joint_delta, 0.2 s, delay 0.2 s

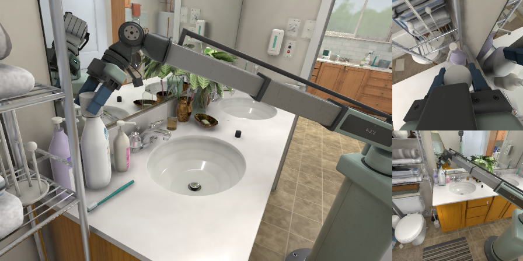R joints 11 106 283 283 26 -75 -41, 1181 -117 245, 55 33 -76, 50 -86 -1, 55. Camera 1122 523 480, -33 -84 -43, -94 32 11

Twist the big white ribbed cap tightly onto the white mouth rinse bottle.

R500501500500500500501490
